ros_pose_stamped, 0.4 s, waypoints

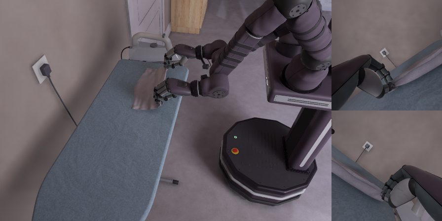R 653 141 925, 65 5 -76, 75 6 66, 0, tips 18 41 138, 18 53 142, 5 44 139, -12 42 136, -27 45 121. L 638 372 926, 65 6 -76, -75 -7 -65, 0, tips 15 -38 138, 21 -51 141, 5 -48 140, -13 -45 136, -28 -47 121. Camera 437 1115 1622, 16 -69 -71, -97 -22 -1
right_pose: {position: {x: 0.6534, y: 0.1408, z: 0.9250}, orientation: {x: 0.635, y: 0.688, z: 0.255, w: 0.240}}
right_gripper: {position: 0.0000}
right_thumb: {thumb_x: 0.0176, thumb_y: 0.0414, thumb_z: 0.1378}
right_index: {index_x: 0.0179, index_y: 0.0531, index_z: 0.1422}
right_middle: {middle_x: 0.0046, middle_y: 0.0443, middle_z: 0.1392}
right_ring: {ring_x: -0.0123, ring_y: 0.0424, ring_z: 0.1360}
right_little: {little_x: -0.0275, little_y: 0.0451, little_z: 0.1211}
left_pose: {position: {x: 0.6378, y: 0.3724, z: 0.9256}, orientation: {x: -0.694, y: 0.630, z: -0.234, w: 0.258}}
left_gripper: {position: 0.0000}
left_thumb: {thumb_x: 0.0154, thumb_y: -0.0379, thumb_z: 0.1385}
left_index: {index_x: 0.0213, index_y: -0.0512, index_z: 0.1409}
left_middle: {middle_x: 0.0045, middle_y: -0.0478, middle_z: 0.1395}
left_ring: {ring_x: -0.0126, ring_y: -0.0446, ring_z: 0.1357}
left_little: {little_x: -0.0277, little_y: -0.0470, little_z: 0.1209}

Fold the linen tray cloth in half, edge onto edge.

right_pose: {position: {x: 0.6338, y: 0.1392, z: 0.9149}, orientation: {x: 0.635, y: 0.686, z: 0.259, w: 0.243}}
right_thumb: {thumb_x: 0.0190, thumb_y: 0.0686, thumb_z: 0.1241}
right_index: {index_x: 0.0184, index_y: 0.0298, index_z: 0.1309}
right_middle: {middle_x: 0.0044, middle_y: 0.0383, middle_z: 0.1353}
right_ring: {ring_x: -0.0123, ring_y: 0.0430, ring_z: 0.1360}
right_little: {little_x: -0.0275, little_y: 0.0458, little_z: 0.1211}
left_pose: {position: {x: 0.6189, y: 0.3711, z: 0.9152}, orientation: {x: -0.692, y: 0.629, z: -0.237, w: 0.261}}
left_thumb: {thumb_x: 0.0166, thumb_y: -0.0520, thumb_z: 0.1333}
left_index: {index_x: 0.0201, index_y: -0.0404, index_z: 0.1361}
left_middle: {middle_x: 0.0047, middle_y: -0.0447, middle_z: 0.1381}
left_little: {little_x: -0.0277, little_y: -0.0474, little_z: 0.1210}
